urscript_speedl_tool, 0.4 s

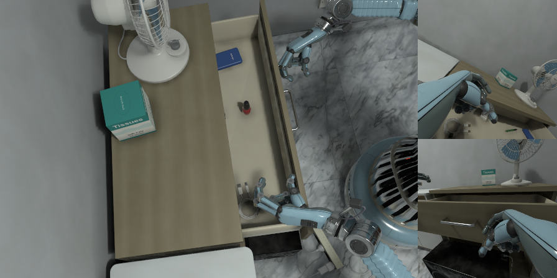R 172 1189 670, 14 74 -66, -98 0 -21, 40, tips 16 61 127, 26 118 127, 7 116 127, -9 63 71, -20 61 63. L 68 1015 254, -15 32 93, 99 1 16, 60, tips 16 -50 128, 25 -127 128, 7 -127 127, -9 -63 71, -20 -61 62. Camera 1269, -11 93 35, 99 11 0

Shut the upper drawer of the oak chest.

speedl(in_tool([-0.010, 0.126, -0.007, 0.00, 0.00, 0.00]), a=5) # right
rq_move(160) # right
set_thumb([0.000, 0.000, 0.000]) # right
set_index([0.000, 0.000, 0.000]) # right
set_middle([0.000, 0.000, 0.000]) # right
set_ring([0.000, 0.000, 0.000]) # right
set_little([0.000, 0.000, 0.000]) # right
speedl(in_tool([-0.001, 0.000, -0.002, 0.00, 0.00, 0.00]), a=5) # left
rq_move(112) # left
set_thumb([0.000, 0.000, 0.000]) # left
set_index([0.000, 0.000, 0.000]) # left
set_middle([0.000, 0.000, 0.000]) # left
set_ring([0.000, 0.000, 0.000]) # left
set_little([0.000, 0.000, 0.000]) # left
